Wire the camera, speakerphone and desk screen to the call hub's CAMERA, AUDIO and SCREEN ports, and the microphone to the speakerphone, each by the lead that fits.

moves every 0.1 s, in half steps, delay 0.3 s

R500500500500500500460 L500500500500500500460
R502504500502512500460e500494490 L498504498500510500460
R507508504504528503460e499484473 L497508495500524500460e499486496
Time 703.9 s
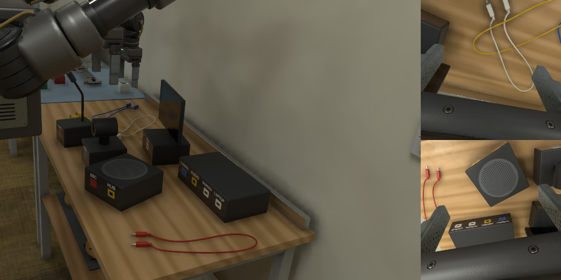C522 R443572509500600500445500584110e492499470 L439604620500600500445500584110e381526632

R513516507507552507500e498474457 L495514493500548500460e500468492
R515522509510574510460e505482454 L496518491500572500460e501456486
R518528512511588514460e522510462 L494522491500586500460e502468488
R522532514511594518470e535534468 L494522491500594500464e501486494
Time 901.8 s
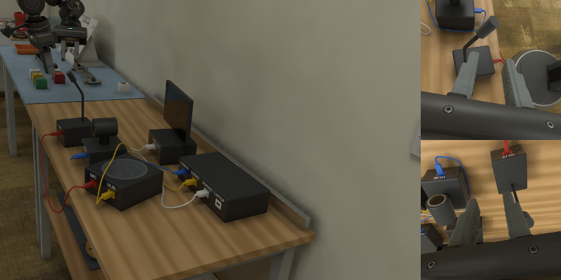C522 R386591576519597513441500581030e384513508 L389589614517567428403500477030e310530671

hold
hold
hold
hold
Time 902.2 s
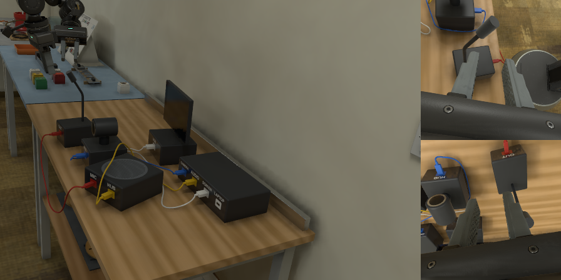C522 R386591576519597513441500581030e383513508 L389589614517567428403500477030e310530671

done
